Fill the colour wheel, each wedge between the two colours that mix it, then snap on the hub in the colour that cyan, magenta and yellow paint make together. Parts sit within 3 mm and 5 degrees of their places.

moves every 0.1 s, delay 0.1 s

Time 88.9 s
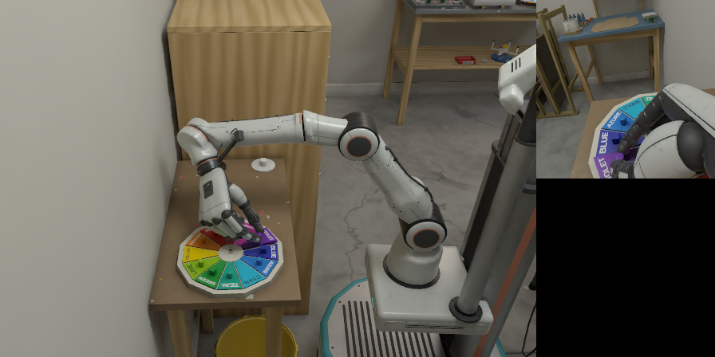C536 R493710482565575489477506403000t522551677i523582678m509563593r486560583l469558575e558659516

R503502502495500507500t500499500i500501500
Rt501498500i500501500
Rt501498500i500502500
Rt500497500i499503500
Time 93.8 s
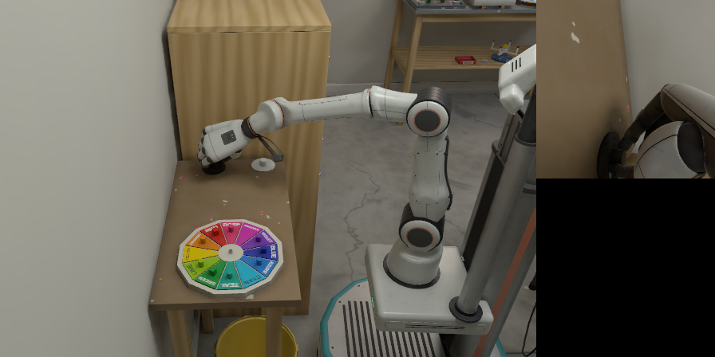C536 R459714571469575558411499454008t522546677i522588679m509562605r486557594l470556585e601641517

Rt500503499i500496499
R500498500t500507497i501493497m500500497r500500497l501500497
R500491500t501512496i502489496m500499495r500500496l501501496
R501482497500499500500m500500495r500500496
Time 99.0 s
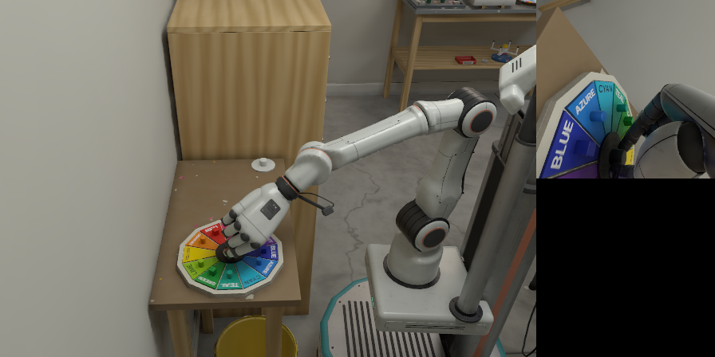C536 R479709471439575525459497409007t522547676i522586678m510563589r485560580l469560572e625642517

Rt501509498i501492498m500501500
R500497500t500503499i500497499m500501500
R500496500t500499500i500501500m500499500
R500496500t500499500i500501500m500499500
R501494501t500499500i500502500
R501490501t500501500i500500499
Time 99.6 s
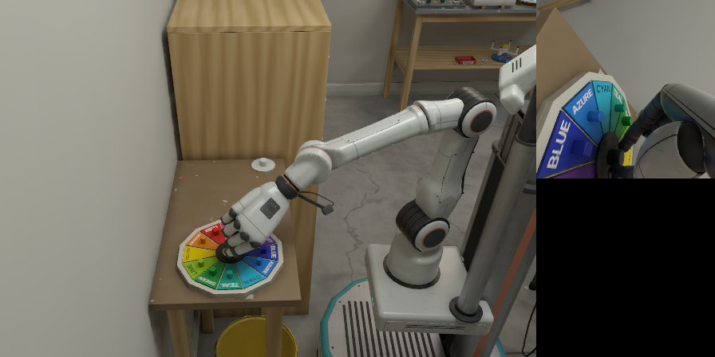C536 R479708471439575525459497409010t522545677i522588678m510563589r485560580l469560572e625642517

R500480501t500498500i500503500
R500471500t499491500i499509500m500499507r500497504l500500503
R500461500t499486500i499514501m500499505r500497509l501497507
R501456501t500489500i499510500m499499510l502495506
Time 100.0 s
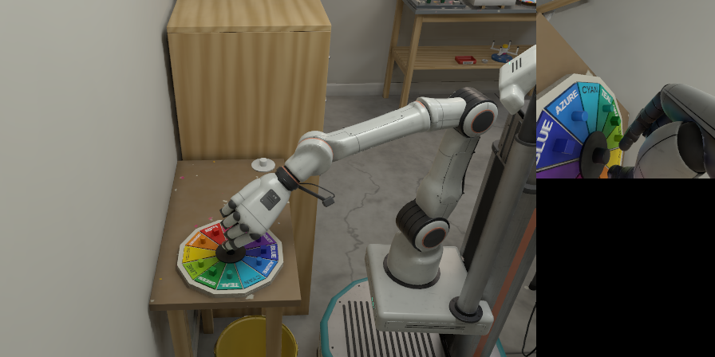C536 R479701471438575525459497409014t522542677i522592678m510562591r486559581l469560573e626642517

R501458501m499500509r500500503l501498506
R500465501m499500509r500500503l500500504
R499476500m500500503r500500503l500500504
R500485501m500500503r500500503
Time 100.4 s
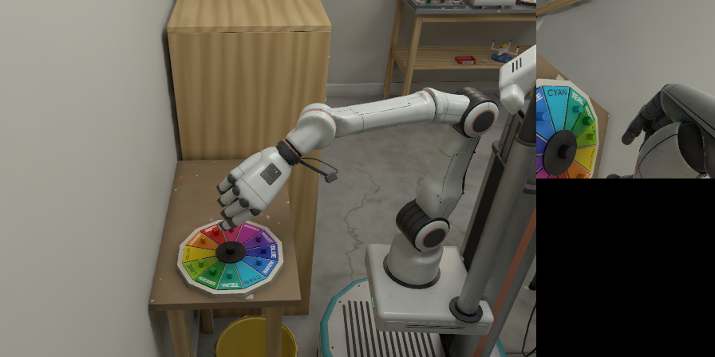C536 R479683471439575525459497409030t521531677i521602678m509561602r486557589l469556582e626642517

R500492501r500500503
R500497501m500501502r500500503l501500501
hold
hold
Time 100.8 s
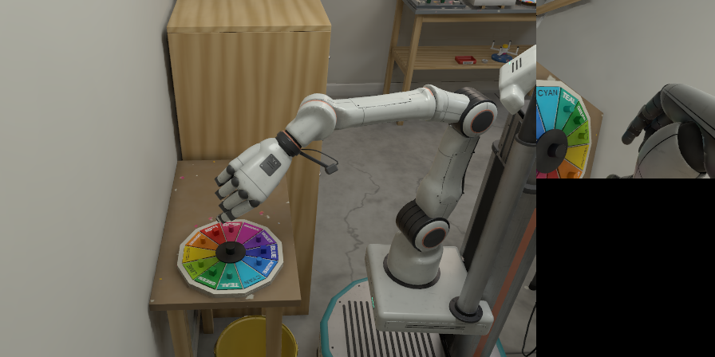C536 R479679471439575525459497409030t521531677i521603678m509561605r486557593l470556584e625642517

hold
hold
hold
hold
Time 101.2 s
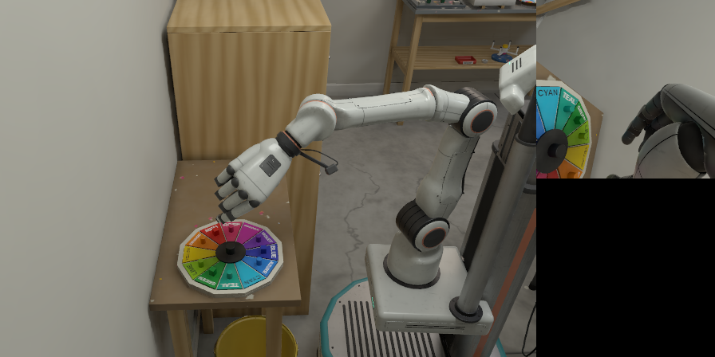C536 R479679471439575525459497409030t521531677i521603678m509562605r486557594l470556585e625642517

hold
hold
hold
hold
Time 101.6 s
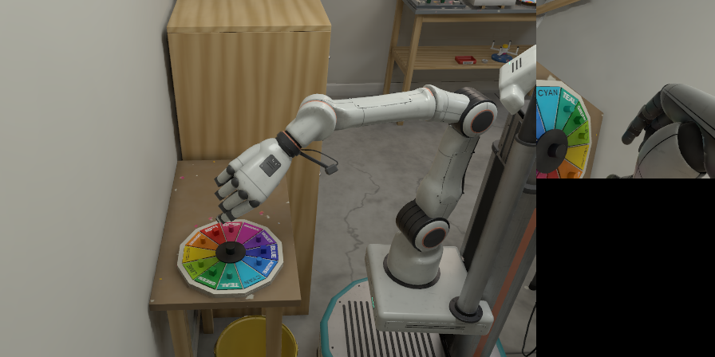C536 R479679471439575525459497409030t521531677i521603678m509562605r486557594l470556585e625642517

done
